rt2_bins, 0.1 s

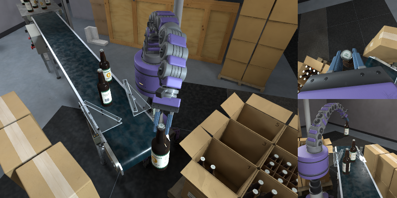R 486 651 1335, 52 41 -75, 62 -78 1, 33. Base. Camera 763 959 1875, -43 -59 -69, -81 58 0

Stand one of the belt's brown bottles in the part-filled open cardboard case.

0 128 128 128 128 128 128 255 125 127 128
